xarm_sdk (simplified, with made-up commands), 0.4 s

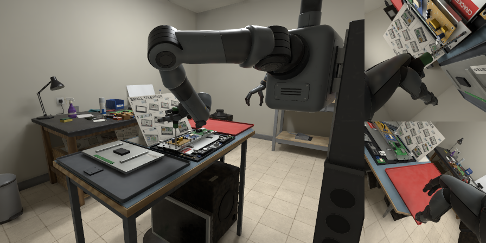R 447 -535 184, 0 0 -100, 86 51 0, 63, tips 16 7 123, 27 86 125, 6 86 125, -16 86 121. L 563 219 175, 66 71 -27, -67 71 22, 26, tips 16 6 124, 24 -37 70, 6 -37 67, -13 -38 58. Base. Camera -131 809 370, 67 -71 -22, -73 -69 -1
right.set_servo_cartesian([447.0, -535.0, 184.1, 179.9, -0.2, 120.9])
right.set_gripper_position(554)
right.move_thumb(16.5, 7.1, 123.4)
right.move_index(27.1, 86.0, 124.7)
right.move_middle(5.6, 86.2, 124.8)
right.move_ring(-16.1, 86.0, 121.2)
left.set_servo_cartesian([563.3, 218.8, 175.4, 140.7, 69.7, -174.0])
left.set_gripper_position(232)
left.move_thumb(16.5, 5.9, 123.6)
left.move_index(24.0, -36.5, 70.4)
left.move_middle(5.6, -37.1, 67.4)
left.move_ring(-13.1, -37.7, 58.2)
base.move(0.0, 0.0, 0.0)

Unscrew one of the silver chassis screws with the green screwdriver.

right.set_servo_cartesian([447.1, -535.2, 183.8, 179.9, -0.3, 120.9])
right.set_gripper_position(549)
right.move_thumb(16.7, 7.7, 123.4)
right.move_index(27.3, 85.3, 124.7)
right.move_middle(5.6, 86.8, 124.6)
right.move_ring(-16.3, 86.0, 121.2)
left.set_servo_cartesian([547.6, 228.7, 175.4, 139.6, 69.8, -157.3])
left.set_gripper_position(237)
left.move_thumb(16.5, 6.0, 123.5)
left.move_index(23.8, -37.1, 69.1)
left.move_middle(5.6, -38.2, 64.9)
left.move_ring(-13.0, -39.2, 56.0)
